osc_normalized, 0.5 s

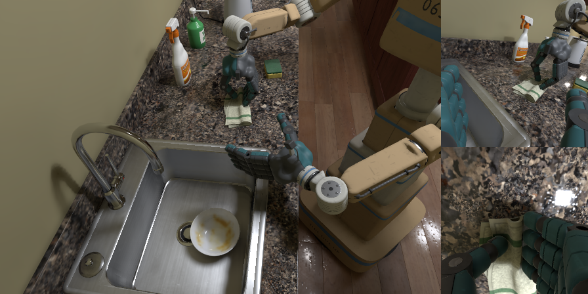R 444 -459 901, 0 1 -100, -77 64 1, 22, tips 0 -24 180, 43 24 184, 14 24 184, -14 24 184, -43 24 184. L 590 -168 992, 0 -99 -11, -97 -2 23, 156, tips 0 97 180, 43 -93 183, 14 -93 183, -14 -93 183, -43 -93 183. Camera 974 258 1650, -32 -56 -77, -81 58 -8

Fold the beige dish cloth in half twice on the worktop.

[0.010, -0.013, 0.005, -0.011, -0.008, 0.006, 0.48, 0.000, -0.027, -0.002, 0.000, 0.031, -0.006, 0.000, 0.031, -0.006, 0.000, 0.031, -0.006, 0.000, 0.031, -0.006, 0.000, 0.001, 0.000, 0.000, 0.000, 0.000, -1.00, 0.000, 0.000, 0.000, 0.000, 0.000, 0.000, 0.000, 0.000, 0.000, 0.000, 0.000, 0.000, 0.000, 0.000, 0.000]
